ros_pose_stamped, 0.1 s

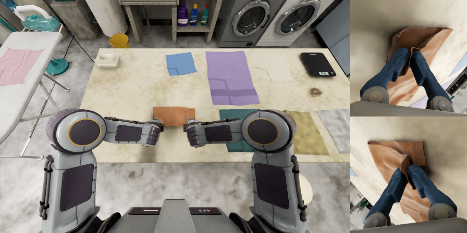R 419 -85 853, 58 0 -81, -81 0 -58, 1. L 420 103 854, 58 1 -82, 82 0 58, 2. Base. Head 0 69. Camera 216 0 1479, 36 0 -93, 0 -100 0
right_pose: {position: {x: 0.4193, y: -0.0854, z: 0.8533}, orientation: {x: -0.674, y: 0.672, z: -0.216, w: 0.217}}
right_gripper: {position: 0.0013}
left_pose: {position: {x: 0.4195, y: 0.1029, z: 0.8536}, orientation: {x: 0.673, y: 0.675, z: 0.216, w: 0.211}}
left_gripper: {position: 0.0018}
base: {forward: 0.0000, left: 0.0000, turn_left: 0.000}
head: {pan: 0.002, tilt: 1.200}

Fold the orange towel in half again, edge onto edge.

right_pose: {position: {x: 0.4193, y: -0.0854, z: 0.8503}, orientation: {x: -0.674, y: 0.672, z: -0.216, w: 0.217}}
right_gripper: {position: 0.0000}
left_pose: {position: {x: 0.4196, y: 0.1030, z: 0.8538}, orientation: {x: 0.673, y: 0.675, z: 0.216, w: 0.211}}
left_gripper: {position: 0.0003}
base: {forward: 0.0001, left: 0.0000, turn_left: 0.000}
